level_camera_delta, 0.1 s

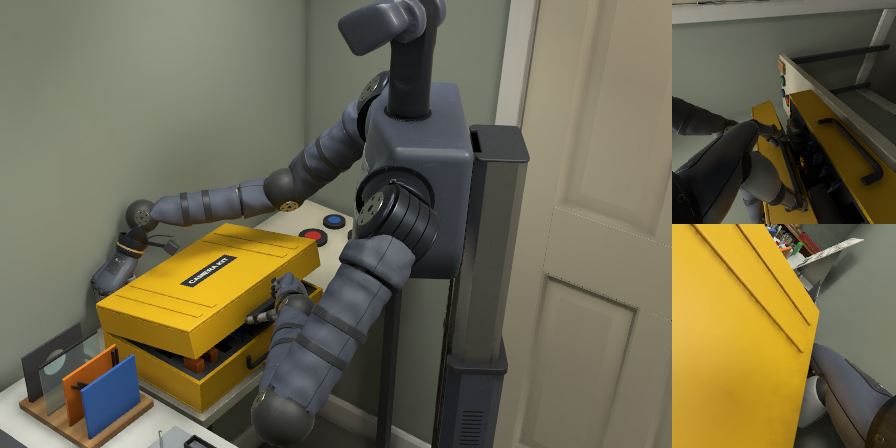R -435 1238 1599, -1 100 5, -58 4 -81, 32, tips 15 14 124, 15 79 125, 6 43 74, -10 40 66, -21 39 60. L -108 1134 1499, -69 54 49, -58 0 -81, 85, tips 17 5 125, 26 -95 127, 5 -95 126, -10 -43 56, -22 -42 51. Base. Camera 1290, 1 53 85, 100 -3 0

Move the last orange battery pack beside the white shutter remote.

R500501501500500500501t500500500i500500500m500500500r500501499l500500500 L502498504501501500485t499486502i497501500m502501500r500500500l501500501 B500500500
